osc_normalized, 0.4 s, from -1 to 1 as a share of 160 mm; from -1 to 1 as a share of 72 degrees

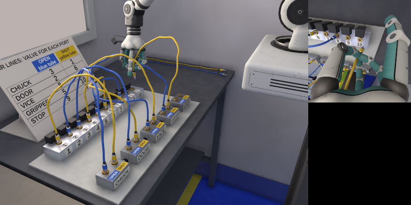R 675 -53 997, -5 19 -98, -75 -66 -8, 0, tips 0 -7 133, 89 -29 145, 3 3 131, -7 8 133, -90 -29 145. Base. Camera 54 900 1442, 42 -77 -47, -88 -47 -1

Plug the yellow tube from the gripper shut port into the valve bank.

[-0.001, -0.015, -0.130, 0.015, 0.005, -0.081, 1.00, 0.000, 0.000, 0.000, 0.000, 0.000, 0.000, 0.000, 0.000, 0.000, 0.000, 0.000, 0.000, 0.000, 0.000, 0.000, 0.000, 0.000, 0.000]
